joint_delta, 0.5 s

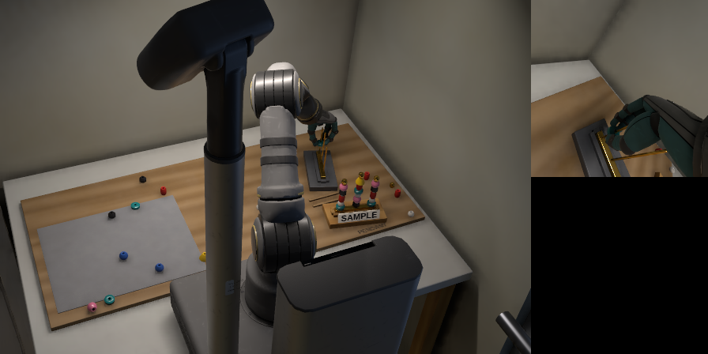R joints 13 37 -17 94 -38 35 88, 482 -298 83, 0 0 -100, 12 -99 0, 13, tips 13 26 104, 20 51 105, 5 52 105. Torso joints 584. Base. Camera -686 390 1160, 67 -31 -67, -38 -92 5

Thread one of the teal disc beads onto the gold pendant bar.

R494517494503494484518487t500504499i499499500m500498499 B500500500
